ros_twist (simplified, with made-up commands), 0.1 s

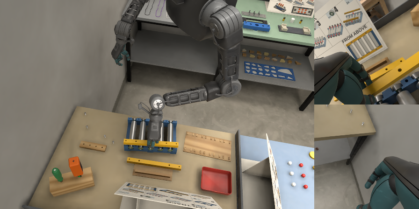R 270 -231 184, -43 0 -90, 90 -1 -43, 23, tips 15 20 124, 15 73 126, 6 43 74, -10 40 66. L 373 298 101, 1 1 -100, -53 -85 -1, 16, tips 15 -30 124, 23 -61 125, 6 -61 125, -10 -43 56. Base. Camera 727 845 1211, -35 -52 -78, -87 50 6

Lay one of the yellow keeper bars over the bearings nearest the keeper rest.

right_twist: {linear: {x: 0.000, y: 0.000, z: 0.000}, angular: {x: 0.00, y: 0.00, z: 0.00}}
right_gripper: {position: 0.023}
right_thumb: {thumb_x: 0.000, thumb_y: 0.000, thumb_z: 0.000}
right_index: {index_x: 0.000, index_y: 0.000, index_z: 0.000}
right_middle: {middle_x: 0.000, middle_y: 0.000, middle_z: 0.000}
right_ring: {ring_x: 0.000, ring_y: 0.000, ring_z: 0.000}
left_twist: {linear: {x: -0.003, y: -0.001, z: -0.027}, angular: {x: 0.16, y: -0.09, z: -0.02}}
left_gripper: {position: 0.001}
left_thumb: {thumb_x: 0.000, thumb_y: 0.000, thumb_z: 0.000}
left_index: {index_x: 0.000, index_y: 0.000, index_z: 0.000}
left_middle: {middle_x: 0.000, middle_y: 0.000, middle_z: 0.000}
left_ring: {ring_x: 0.000, ring_y: 0.000, ring_z: 0.000}
cmd_vel: {linear: {x: 0.000, y: 0.000}, angular: {z: 0.00}}
